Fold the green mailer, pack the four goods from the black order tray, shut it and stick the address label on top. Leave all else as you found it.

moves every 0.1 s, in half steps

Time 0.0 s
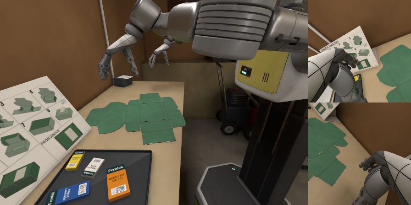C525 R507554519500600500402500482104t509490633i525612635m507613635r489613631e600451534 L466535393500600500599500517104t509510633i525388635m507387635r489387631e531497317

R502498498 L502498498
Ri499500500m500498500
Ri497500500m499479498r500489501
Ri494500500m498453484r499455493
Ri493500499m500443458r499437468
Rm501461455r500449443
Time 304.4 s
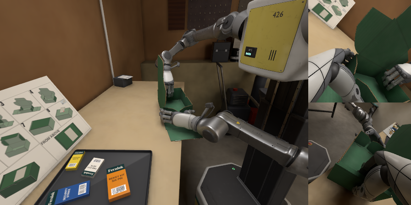C525 R520590468500600504505504400012t516532635i524560635m507561635r488562631e568512551 L525590417499517599600500501104t507530621i525368620m507370624r489370620e621587316

Lt498497501
Rt501506498 Lt498498501
Lt498498501
Rt501507498m500499500 Lt498497501
Rt501505499i501501500m499501501r500502500 Lt498497501m500503501
Rt501507499i501499500m499500501r500498500 Lt498497501
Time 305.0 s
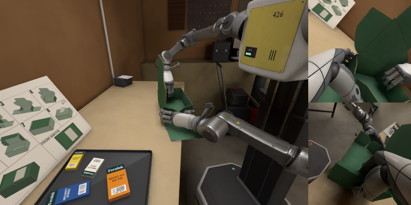C525 R520590468500600504505504400012t516533634i524561635m506562635r488563631e568512551 L525590417499517599600500501104t507530621i525368620m507371624r489370620e621587316

Rt501511497i500497499m500498499r500495500 Lt498497501
Rt501516496i499493498m500496498 Lt498497501
R503498497t503527490i498488495m500494497r500497499 Lt498497501
Rt504537483i498484492m499492496r500495498 Lt498497501
R503500495t504536482i498485492r500494498 Lt498497501
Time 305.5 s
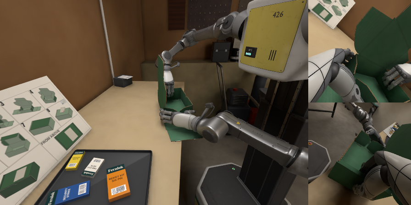C525 R520590468500600504505504400004t516537634i526556633m506558633r488559631e568512551 L525590417499517598600500501104t507530620i525368620m507371624r489370620e621587315

R503502497t504537482i497484492m500492496 Lt497497501
R503502497t504537483 Lt497497501m501503501
R503504497t504536483 Lt497497501
R503506495t504537482m499493497r501494498 Lt497497501
R503506495t505538482 Lt497497501
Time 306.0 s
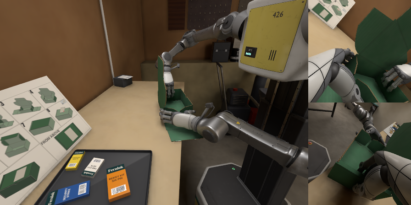C525 R520591468500600504505504400003t516537634i529555633m507557633r488558631e568513551 L525590417499517598600500501104t507531620i525368620m507371624r489370620e621587315

R503506495t505538482 Lt497497502
R503506497t505538482i492485493r500494497 Lt497496502m500502501
R503508497t505538482i492485492m500494497 Lt497496502
R503512497t505538482 Lt497496501
R502516498t505538482r500495498 Lt497496501
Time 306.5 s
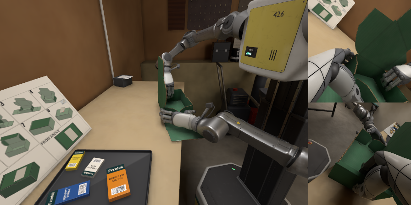C525 R520592467500600504505504400003t516536634i524555633m506557633r489557631e568514551 L525590417499517598600500501104t507530620i525368620m507370624r489370620e621587315

R500518498t505538482i497485493r500496498 Lt497497501
R500522498t505538482 Lt497497501
R500526498t505538482m499494497 Lt497497501
R502528498t505538482r500497499 Lt497497501
R502530498t505538482 Lt497497501m501503501
